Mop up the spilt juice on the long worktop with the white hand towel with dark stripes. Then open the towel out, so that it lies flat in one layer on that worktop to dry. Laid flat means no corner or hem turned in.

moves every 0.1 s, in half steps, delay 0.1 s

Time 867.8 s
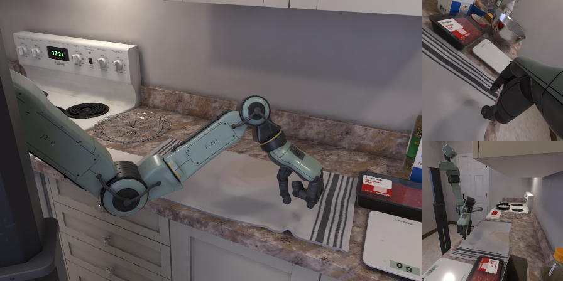C525 R556629438503600498592496461024t520526649i520585650m508553590r487548579e452609418

R500502498i499500500
R511506492t500502500i500498500
R525514482t501508499i501491499m500500498r500500498
R539522471502502502500t500502500i500499500m499500500r500500501
R549528463t500502500i500498500m500500501r500500501
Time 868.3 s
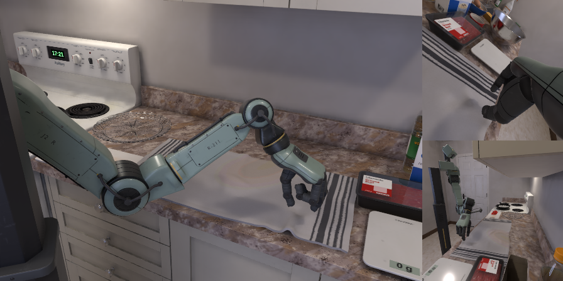C525 R560631435503600498592497461017t520531648i520581649m508552588r487548579e455607416

R546530466500502502500t500511498i501490498m500500499r500500499
R535530474t500500501i500499501m500500501r500500499
R521530485502500500500t500503500i500496500m500501500
R512530489502500500500t499495501i499505501m500500501r500500501
R507530492
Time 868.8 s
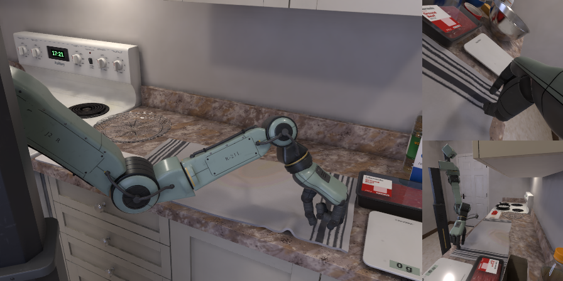C525 R570640428501600500592499460012t520534648i520578650m508552589r487548579e459604414

R503530495500500502500
R505518497
R509506494
R509506494i500502501
R511506494t501500501
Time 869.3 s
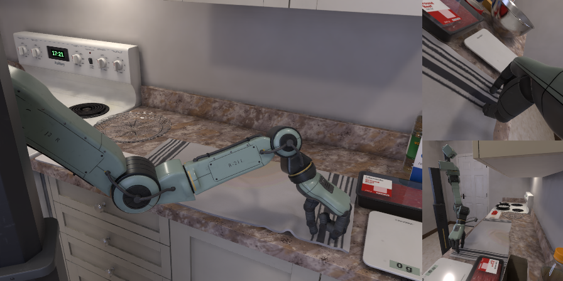C525 R572644426500600500592500460015t519531648i520579649m508552589r487548580e461603413

hold
Ri499503501
hold
Rt501501500i499504501
R500506498
R498492498500500498500i499504500
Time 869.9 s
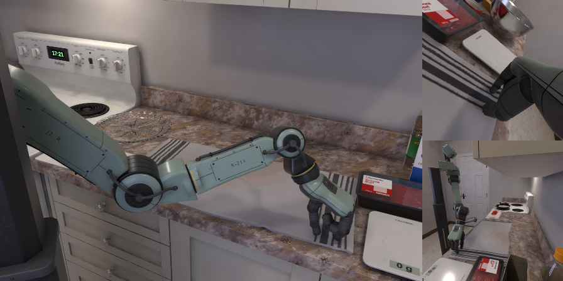C525 R573644426500600500592500460015t520532649i520580650m508552589r487548580e461602413

R495474497499500496500t500501499i499503500
R491454496497500495500t500498499i500502499
R486442493497502495500t499499500i500499500
R475434489497502496500t500495500i500502499
R465428481497502496500t500497500i500501500
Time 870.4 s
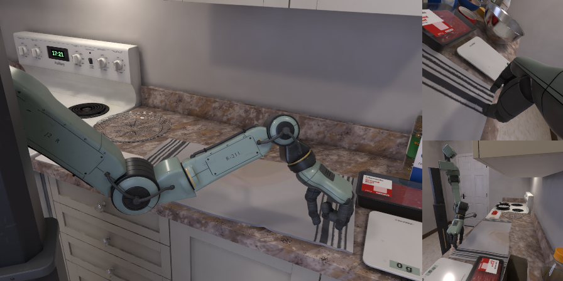C525 R570631424505600498591495459018t520530649i520583650m508552589r487548580e459604413

R456428475t500494500i500505500
R447430470500502498500t500498500i500502500
R438434466t500496500i499504500
R431440465498502502500t500499500i499501500
R431446465t500496500i499504500
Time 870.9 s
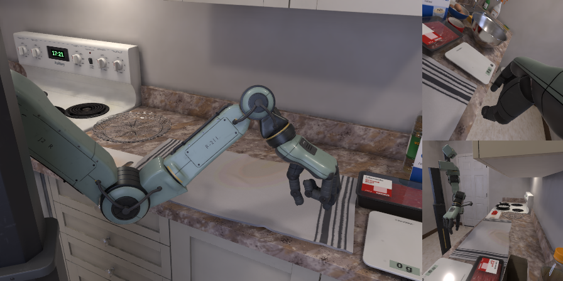C525 R554612416508600497590492458026t520525649i520587650m508552589r487548580e453609410

R436450467t500499500i500501500
R448460474500502502500t500496500i500504500
R464472483t500493500i500506500
R481486490t500490500i500510500
Rt500489500i500511500
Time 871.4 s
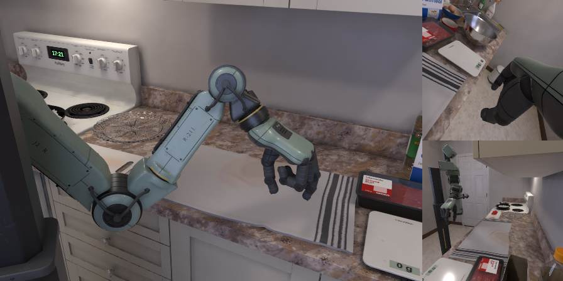C525 R542603410508600497590492457037t519518649i519595650m508552589r487548580e451611408

Rt500489500i500511500
R500500500498500502500t500488500i500511500
Rt500490500i500509500
Rt500494500
hold
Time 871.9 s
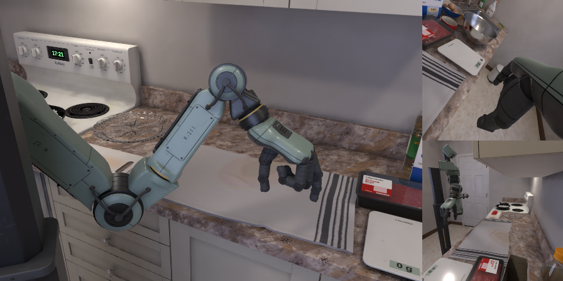C525 R542603410506600497590493457060t519502649i519610650m508552589r487548580e452611408

hold
hold
hold
R500500500
hold
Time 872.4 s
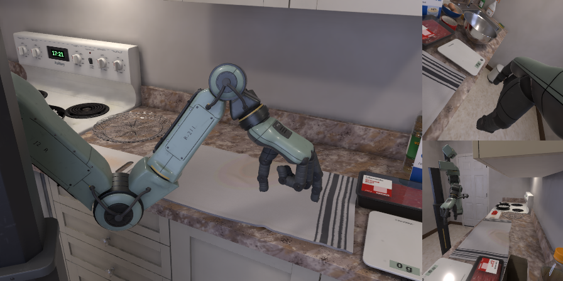C525 R542603410506600497590493457061t519502649i519610650m508552589r487548580e452611408

hold
hold
